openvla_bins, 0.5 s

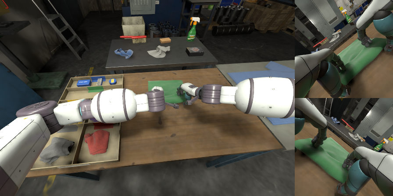R 232 1 738, -2 50 86, -27 -84 48, 56, tips 21 20 153, 30 96 155, 5 96 155. L 60 23 722, -2 49 87, -8 87 -49, 56, tips 21 -20 153, 30 -97 155, 5 -97 154. Base. Head -6 50. Camera 1409, 0 -64 -77

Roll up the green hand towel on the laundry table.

128 132 135 129 128 128 115 128 128 128 128 127 128 128 128 128 128 132 134 130 128 128 114 128 127 128 128 129 128 128 129 128 128 128 128 128 128
